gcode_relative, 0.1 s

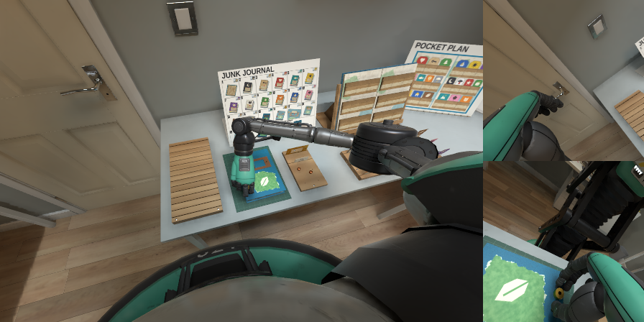R 341 -109 19, 0 1 -100, -97 23 0, 22, tips 15 28 125, 23 65 125, 6 66 125, -10 40 66, -22 39 59. L 407 274 507, 0 0 -100, -100 0 0, 96, tips 15 12 123, 21 -106 124, 4 -106 125, -13 -107 122, -28 -104 102. Base. Head -14 54. Camera 83 -18 580, 54 -14 -83, -25 -97 1

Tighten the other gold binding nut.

T1 G91 G1 X0.7 Y0.0 Z-0.9 A-0.1 B0.1 C9.6 S18.5
T1 M100 (thumb) 0.2 3.1 -0.2
T1 M100 (index) 0.0 -2.0 0.0
T1 M100 (middle) 0.0 -1.3 0.0
